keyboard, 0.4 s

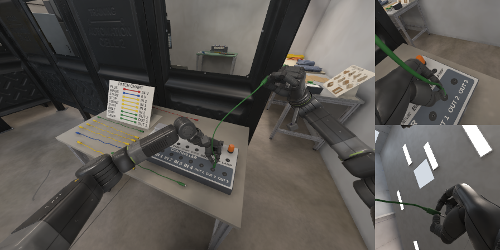R 258 126 422, -88 -22 43, -14 -74 -66, 2, tips 17 34 107, 19 56 108, 7 45 62, -10 43 56, -22 42 51. L 120 466 344, 18 94 -30, -86 0 -51, 0, tips 15 -38 124, 17 -56 125, 7 -44 66, -10 -41 59, -22 -41 53. Base. Head 0 34. Camera 1382, 0 61 79, 100 0 0

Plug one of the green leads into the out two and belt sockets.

R> x1 L> f2 w1 k1
